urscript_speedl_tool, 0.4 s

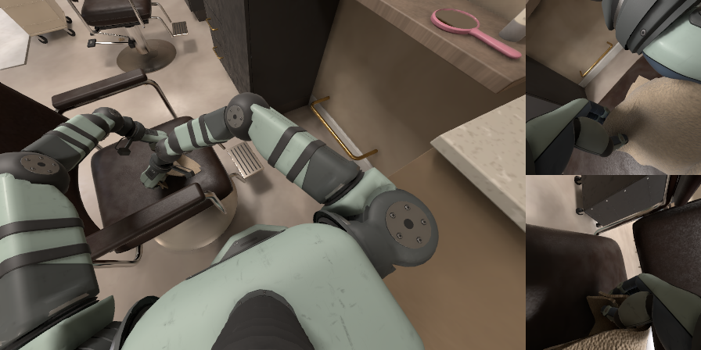R -378 596 256, -28 92 27, -70 0 -71, 3, tips 14 34 103, 19 50 106, 3 51 105, -11 45 102. L -373 576 369, -11 98 -16, -85 -18 -50, 9, tips 13 -28 104, 19 -50 105, 4 -49 104, -11 -47 103. Camera 632, 0 90 43, 100 0 0

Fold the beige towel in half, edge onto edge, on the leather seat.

speedl(in_tool([0.001, -0.001, 0.002, 0.00, 0.00, 0.00]), a=5) # right
rq_move(255) # right
set_thumb([0.000, 0.000, 0.000]) # right
set_index([0.000, 0.000, 0.000]) # right
set_middle([0.000, 0.000, 0.000]) # right
set_ring([0.000, 0.000, 0.000]) # right
speedl(in_tool([0.000, -0.001, 0.000, 0.00, 0.00, 0.00]), a=5) # left
rq_move(254) # left
set_thumb([0.000, 0.000, 0.000]) # left
set_index([0.000, 0.000, 0.000]) # left
set_middle([0.000, 0.000, 0.000]) # left
set_ring([0.000, 0.000, 0.000]) # left
